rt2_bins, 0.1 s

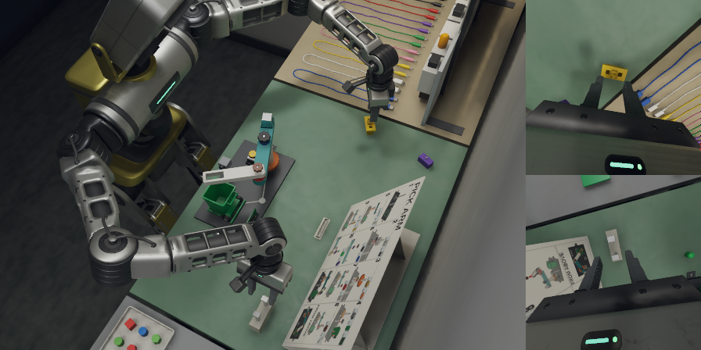R 493 -261 133, 0 -26 -97, -100 -1 0, 42. L 508 366 83, 0 0 -100, -48 88 0, 35. Base. Camera 739 -546 1231, -31 43 -85, 88 48 -7

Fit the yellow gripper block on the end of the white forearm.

0 128 128 128 128 128 128 159 128 128 125 128 128 128 173 128 128 128
